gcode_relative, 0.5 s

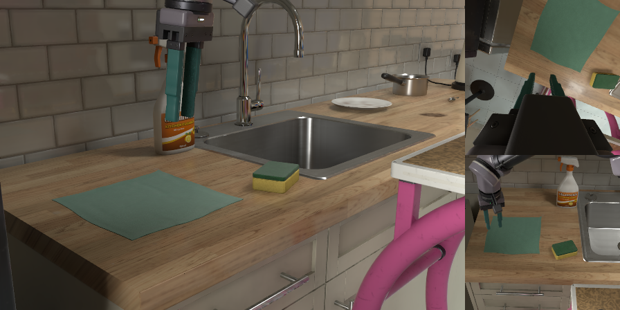R 510 471 1097, 9 6 -99, 33 -94 -2, 31. Camera -56 944 1236, 67 -69 -27, -72 -70 0

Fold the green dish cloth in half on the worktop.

G91 G1 X37.9 Y45.6 Z-73.4 A1.3 B-6.0 C18.2 S31.0
